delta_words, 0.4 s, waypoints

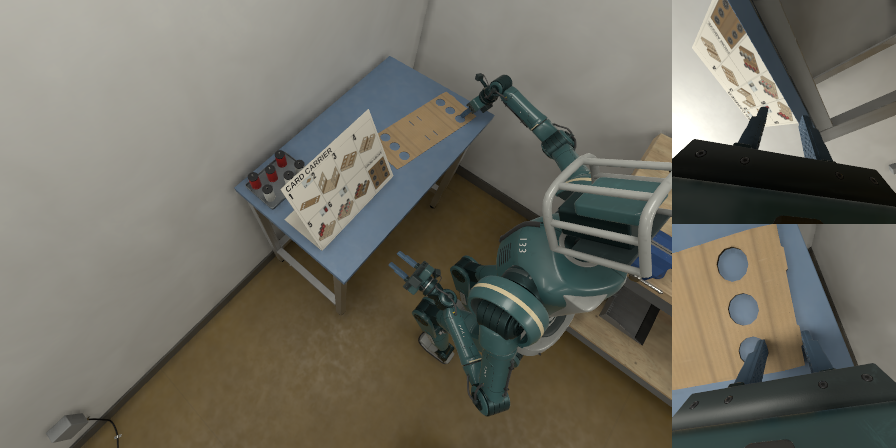R 556 1110 1057, -21 93 28, 80 0 60, 48. L 197 1125 387, -74 -1 68, -46 74 -49, 45. Base. Camera 1975, -1 90 43, 100 2 0

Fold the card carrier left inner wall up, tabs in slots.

R right 51 down 3 near 30 ccw 8 close 5 L right 0 B500500500
